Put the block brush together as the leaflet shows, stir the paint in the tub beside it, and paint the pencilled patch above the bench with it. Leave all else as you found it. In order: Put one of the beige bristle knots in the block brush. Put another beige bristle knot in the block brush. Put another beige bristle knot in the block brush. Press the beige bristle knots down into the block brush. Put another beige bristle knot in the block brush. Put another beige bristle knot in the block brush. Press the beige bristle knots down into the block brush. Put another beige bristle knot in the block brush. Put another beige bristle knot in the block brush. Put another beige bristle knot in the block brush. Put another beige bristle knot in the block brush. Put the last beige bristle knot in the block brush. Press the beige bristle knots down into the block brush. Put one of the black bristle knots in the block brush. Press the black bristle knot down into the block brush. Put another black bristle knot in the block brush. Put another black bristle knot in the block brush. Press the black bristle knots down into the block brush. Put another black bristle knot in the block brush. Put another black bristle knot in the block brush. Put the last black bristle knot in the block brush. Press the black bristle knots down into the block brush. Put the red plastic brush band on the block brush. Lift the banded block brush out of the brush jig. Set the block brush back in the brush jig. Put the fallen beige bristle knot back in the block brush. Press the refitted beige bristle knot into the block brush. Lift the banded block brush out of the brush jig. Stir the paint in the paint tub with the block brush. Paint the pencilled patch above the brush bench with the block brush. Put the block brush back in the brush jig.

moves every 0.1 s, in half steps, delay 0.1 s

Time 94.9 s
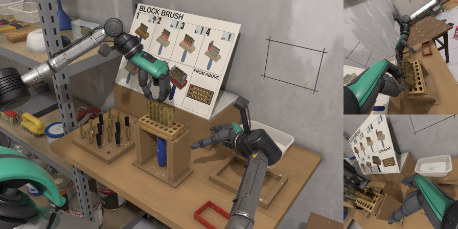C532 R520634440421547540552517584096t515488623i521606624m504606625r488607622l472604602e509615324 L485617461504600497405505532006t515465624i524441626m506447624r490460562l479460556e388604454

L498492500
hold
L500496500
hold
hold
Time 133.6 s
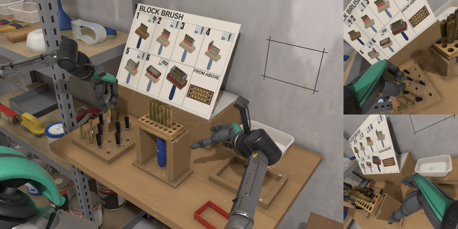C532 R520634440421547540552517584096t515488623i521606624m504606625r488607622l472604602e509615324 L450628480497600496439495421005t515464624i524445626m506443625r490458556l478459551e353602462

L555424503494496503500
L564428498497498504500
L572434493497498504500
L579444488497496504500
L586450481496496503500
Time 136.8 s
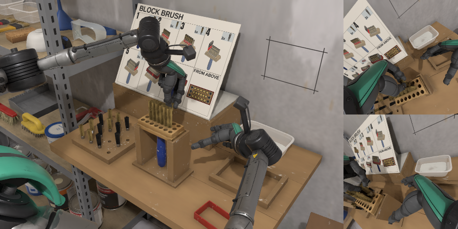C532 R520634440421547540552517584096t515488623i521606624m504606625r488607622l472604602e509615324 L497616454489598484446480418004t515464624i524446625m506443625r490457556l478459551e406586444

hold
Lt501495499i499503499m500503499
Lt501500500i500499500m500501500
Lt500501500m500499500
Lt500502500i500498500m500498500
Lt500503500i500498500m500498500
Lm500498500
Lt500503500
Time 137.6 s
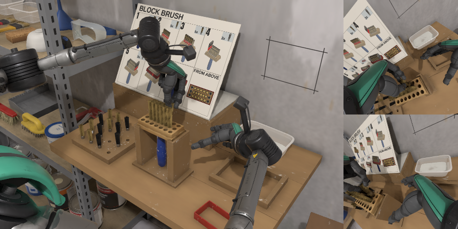C532 R520634440421547540552517584096t515488623i521606624m504606625r488607622l472604602e509615324 L497616454489598484446480418008t515465624i524443625m506441626r490457556l478459551e406586444

hold
L500498498t500504501
L500492500
L500486500
L500478500
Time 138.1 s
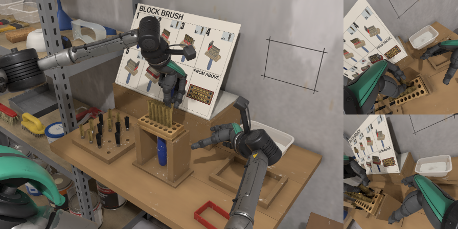C532 R520634440421547540552517584096t515488623i521606624m504606625r488607622l472604602e509615324 L497615454489598483446480418012t515468624i524442625m506439626r490457556l478459551e406585444

L500480498t500502500e502482500
hold
hold
L498498502t500501500
hold
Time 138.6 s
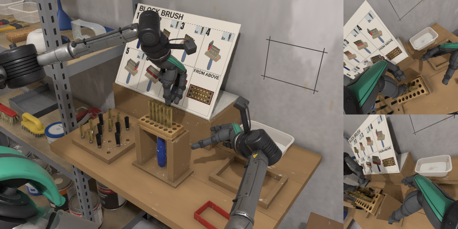C532 R520634440421547540552517584096t515488623i521606624m504606625r488607622l472604602e509615324 L497612453489598484446480418012t515469624i524442625m506439626r490457556l478459551e406583444

Lt500499500
L500498498t500498500i500498500r500502504l500501504
L500488500l500501503
L496478503t500501500i499495500m500497500r500502507l501502506
L480480515t500506500i499492500m500493500r500500504l500501503
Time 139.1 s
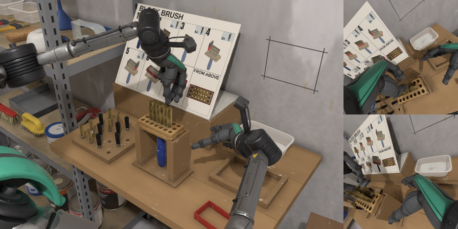C532 R520634440421547540552517584096t515488623i521606624m504606625r487607622l472604602e509615324 L497610454489598484446480418013t515468624i524440625m506439626r490459560l478460554e406582444

L461486527502500500500r500500504
L446490533502502498500i500495500l500500502
L440492536504502497500r500500502
L434494537504502497500r500500502
L428496538504502497500l501500502
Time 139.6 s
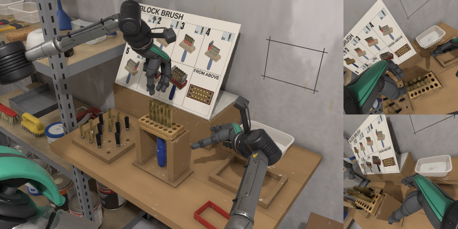C532 R520634440421547540552517584096t515488623i521606624m504606625r488607622l472604602e509615324 L486607462490599486445483418025t515473624i524433625m506433626r490459564l478461558e397584451

L422498538504502497500r500501501e422512538
L418502539504502497500
L416510535504504497500
L413518532
L413528528504502499500
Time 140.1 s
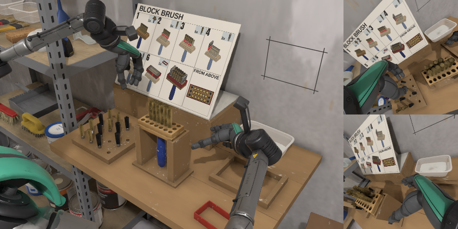C532 R520634440421547540552517584096t515488623i521606624m504606625r488607622l472604602e509615324 L462609472493599491442488419026t515474624i524433625m506433626r490460566l479461559e371590462

L414534523504502497500
L417544517504504497500e400520503
L421554510504504497500
L426562506504502497500
L436564504504502497500
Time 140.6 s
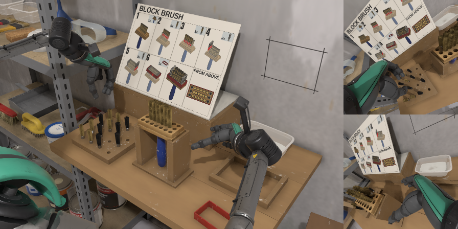C532 R520634440421547540552517584096t515488623i521606624m504606625r488607622l472604602e509615324 L441622477496600495440494420026t515474624i524433625m506433626r490460566l479461559e345596462

L448568503504502497500
L460572503504502497500
L470574502504502497500
L480572499504502497500
L488566500
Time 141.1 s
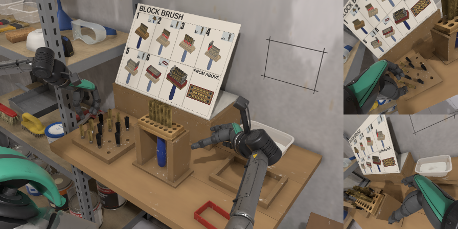C532 R520634440421547540552517584096t515488623i521606624m504606625r488607622l472604602e509615324 L432639478498600498439498421026t515474624i524433625m506433626r490460566l479461559e332600458

L492558501502502498500
L496546501
L498536500e497504496
L500526500
L502514500
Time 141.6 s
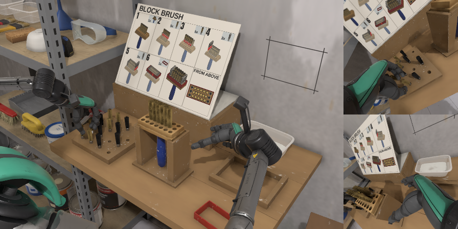C532 R520634440421547540552517584096t515488623i521606624m504606625r488607622l472604602e509615324 L430652478500600500438500422026t515474624i524433625m506433626r490460566l479461559e328603456

L500508498
hold
hold
Lt500497500i500503500m500504500
Lt500495500i500505500m500506500
Li500505500
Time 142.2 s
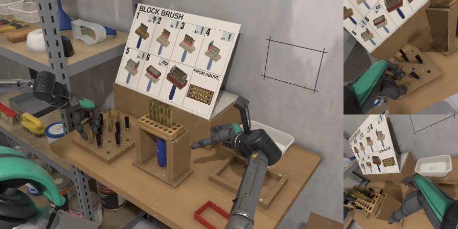C532 R520634440421547540552517584096t515488623i521606624m504606625r488607622l472604602e509615324 L430653478500600500438499422021t515472624i524435625m506436626r490460566l479461559e329603456

Lt500496500i500505500m500506500
Lt500496500i500505500m500506500
Lt500496500i500505500m500506500
Lt500496500i500506500m500506499
Lt500495500i500506500m500506499
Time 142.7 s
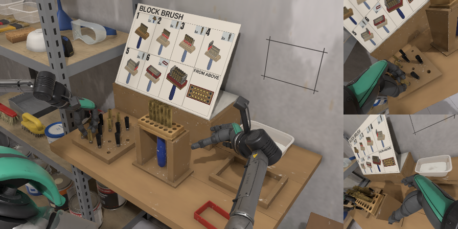C532 R520634440421547540552517584096t515488623i521606624m504606625r488607622l472604602e509615324 L430653478500600500438499422009t515467625i524442626m506443626r490460566l479461559e329603456

Lt500499499i500501499m500502499
Lt500494498i499502499m500502499
Lt501489496i499503498m500504497r500500497l500500497
Lt501487496i499505498m500505497
Li499506498l501500497
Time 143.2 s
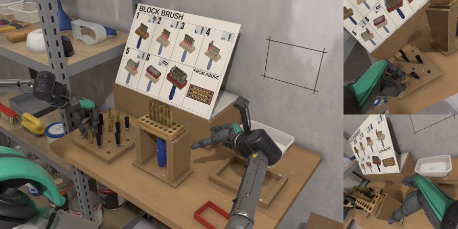C532 R520634440421547540552517584096t515488623i521606624m504606625r487607622l472604602e509615324 L430653478500600500438499422006t516465624i524443625m506445625r490460564l479461557e329603456

Lr500500497l501499498
Ll501499498
L500496500r500500497l500500498
L500490500r500499497l500500498
L500482498
L500472498r500499497l500499498
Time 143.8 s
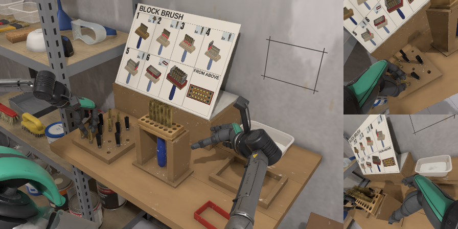C532 R520634440421547540552517584096t515488623i521606624m504606625r487607622l472604602e509615324 L430652478500600500438499422005t516465624i524443625m506445625r490460560l479460554e329603456

L500462498
L502452500500500502500
L506446499498500502500r500499499l500499499
L512440500496498503500
L521434503496498503500
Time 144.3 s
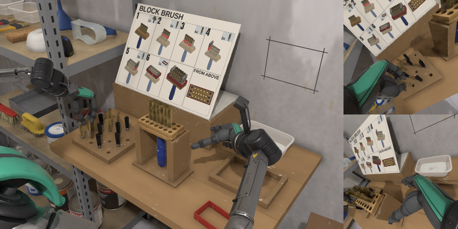C532 R520634440421547540552517584096t515488623i521606624m504606625r488607622l472604602e509615324 L431642477499600499438499422005t516465624i524443626m506445625r490459557l478459552e330600457

L531434504496498503500r500499499l500500499
L541434505496498503500e557484521
L551434503497498504500
L559434502497498504500
L569440501496498503500
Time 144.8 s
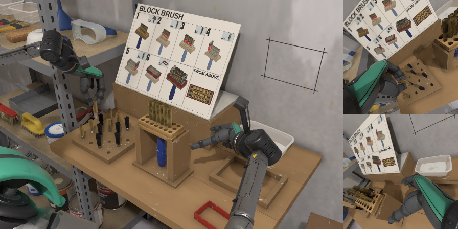C532 R520634440421547540552517584096t515488623i521606624m504606625r488607622l472604602e509615324 L441623478496600495440494420005t516465624i524443626m506445625r490457556l478458551e347596463

L576446498496498503500
L580450494496498503500
L583452489498498502500
L587460487498496502500
L589466484496496503500e596464479
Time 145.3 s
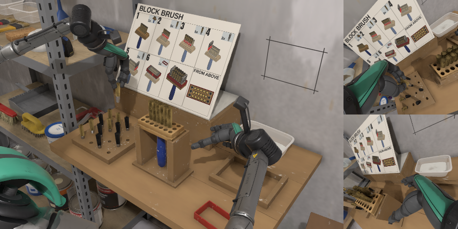C532 R520634440421547540552517584096t515488623i521606624m504606625r488607622l472604602e509615324 L460611477493599492441489420005t516464624i524443626m506445625r490457556l478458551e368591463

L590474480496498503500
L592482476498498502500
L589488470498498500500
L585490469498498500500
L578498464498498500500
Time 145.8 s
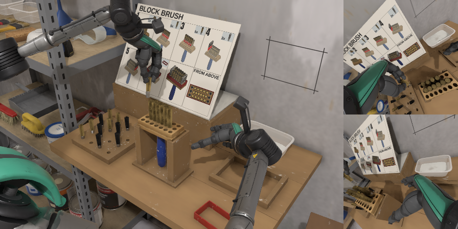C532 R520634440421547540552517584096t515488623i521606624m504606625r488607622l472604602e509615324 L485604470490599487444484419005t516464624i524443626m506445625r490457556l478458551e397582451

L569504461498496502500
L559510456498496500500e554478449
L548516453498498500500i498507497m500505498e539476459
L530522452498500500500
L512532456498498500500e504502497
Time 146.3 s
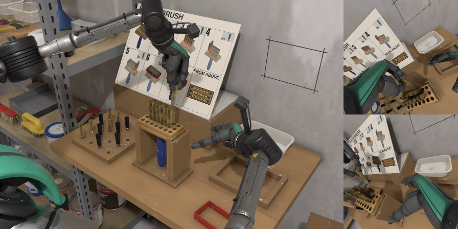C532 R520634440421547540552516584096t515488623i521606624m504606625r488607622l472604602e508615324 L501607459488598485446481418005t516464624i524444625m506445625r490457556l478458551e410577439

L500526468e489496511
L489522479498500500500
L488512487e486498514
L491508493
hold
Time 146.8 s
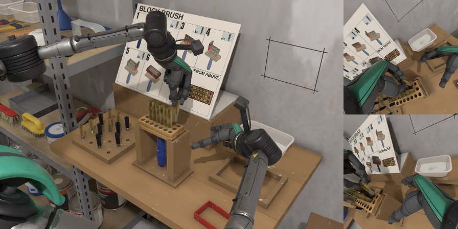C532 R520634440421547540552517584096t515488623i521606624m504606625r487607622l472604602e509615324 L501613452488598484446480418005t516464624i524444625m507445625r490457556l478458551e408576442

hold
L500500500
hold
hold
L500500502
L500502502
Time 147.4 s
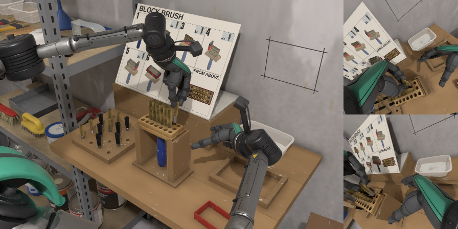C532 R520634440421547540552517584096t515488623i521606624m504606625r488607622l472604602e509615324 L500613452488598483446480418005t516464624i524444625m507445625r490457556l478458551e408577442

L498504502
L498506500
L498508500
L498508498
L498506498
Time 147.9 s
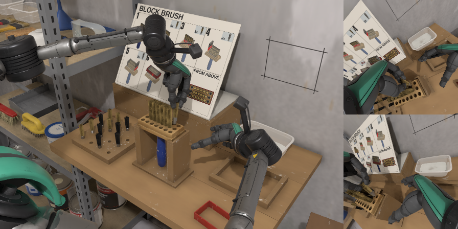C532 R520634440421547540552517584096t515488623i521606624m504606625r488607622l472604602e509615324 L500615452488598483446479418005t516464624i524444625m507445625r490457556l478458551e407577443

L500504498
hold
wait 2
Lt500495498i499503499m500502499
Lt500499500i500501500m500501500
Lt500501500i500499500m500499500
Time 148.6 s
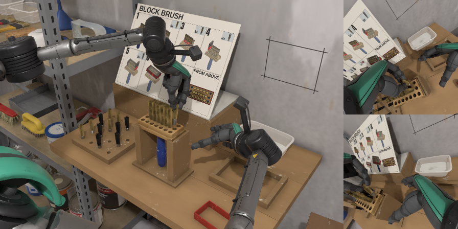C532 R520634440421547540552517584096t515488623i521606624m504606625r488607622l472604602e509615324 L500615452488598483446479418006t516465624i524443625m507445625r490457556l478458551e407578443

Lt500501500i500498500m500498500
Lt500501500
hold
L498498500t500501500m500499500
L498492502
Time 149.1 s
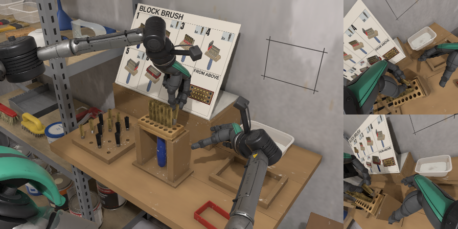C532 R520634440421547540552517584096t515488623i521606624m504606625r487607622l472604602e509615324 L500615452488598483446480418009t516466624i524441625m507443625r490457556l478458551e407578443

L500484502
L500478500
L500480498t500499500m500499500r500500501l500500501
L500488500i500499500m500497500r500500503l500501504
Lr500501503l501503504
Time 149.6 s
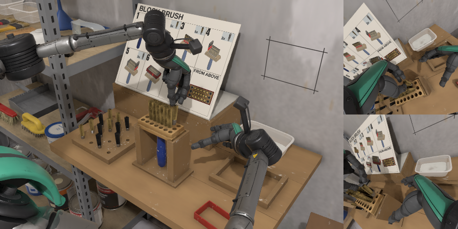C532 R520634440421547540552517584096t515488623i521606624m504606625r488607622l472604602e509615324 L500612452488598483446480418010t516467624i524441625m507442625r490457556l478459551e407576442

Lt499500500r500502507l501501504
Lr500501504
Lr500500504l500500502
Lt500498500i500503500m500503500r500501504l500501504
L498500498t500496500i500505500m500505500r500501503
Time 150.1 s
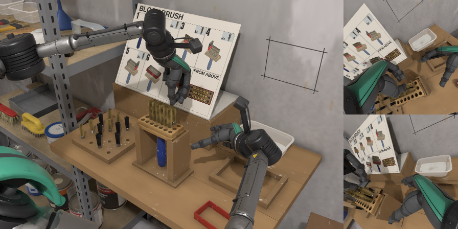C532 R520634440421547540552517584096t515488623i521606624m504606625r488607622l472604602e509615324 L500611452488598483446480418011t515467624i524440625m507440625r490459563l478460556e408576442

L496500497i500505500m500505500
L496502497t500496500i500506500m500506500
L498502498t500496500i500506500m500506500
L500506500t500496500
L500510500t500496500
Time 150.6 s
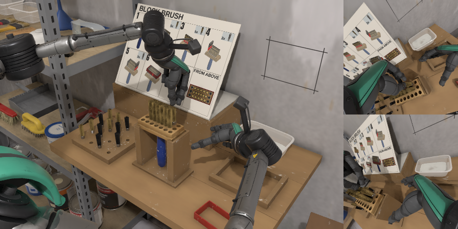C532 R520634440421547540552517584096t515488623i521606624m504606625r488607622l472604602e509615324 L500612452488598483446480418000t515460624i524449626m507449626r490460566l478461559e407577443

L500516500t500499500
L500518498t500495498i499503498m499503498r500500499l501500499
L500516498t501491497i498505498m499505497r500500497l501500497
L500516500t501489496i498506498m499506497
L500516502r500500497
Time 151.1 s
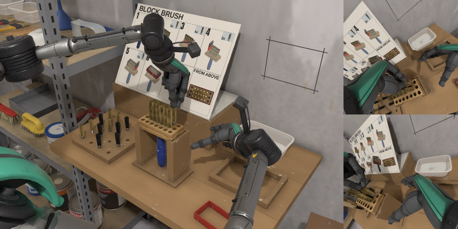C532 R519634439421547540552516584096t515488623i521606624m504606625r488607622l472604602e509615324 L500614451489598483446480418000t515458624i523450625m506450625r490460563l479461557e407578443

Lr500500497l501499497
Lr500500497
Lr500500497
L500514502r500500497l500500498
L500502502l500500498
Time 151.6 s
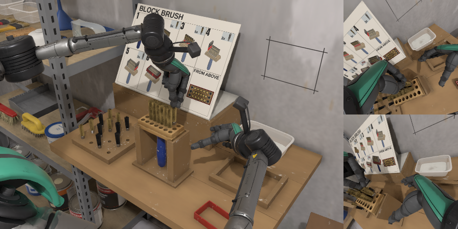C532 R520634439421547540552516584096t515488623i521606624m504606625r488607622l472604602e509615324 L500614451489598483446480418000t515458624i523450626m506451625r491460559l479460554e407578443

L498490502r500499498
L487488512l500499499
L478490517r499499499l500499499
L480500515r499499499
L491508505l500499499
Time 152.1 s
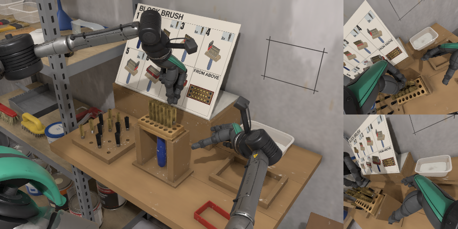C532 R520634440421547540552517584096t515488623i521606624m504606625r488607622l472604602e509615324 L497612454488598483446480418000t515458624i523450626m506451625r490459557l479459552e404577445

L498516502r500499499
L500520500r500499499l500499499e497502504
L500518500r500499499
Lr500498499
hold
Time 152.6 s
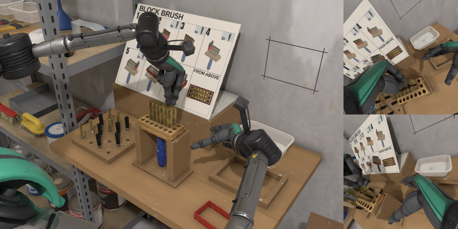C532 R520634439421547540552516584096t515488623i521606624m504606625r488607622l472604602e509615324 L497613455489598484446480418000t515458624i523450626m506452624r490458556l478458551e404577446

hold
L500490500
L496468503i499505498
L478464517502500498500t500497498i500496500m500498499r500501502l500501501
L454478532504502497500t500508500i501490500m501489500r500502505l501502505
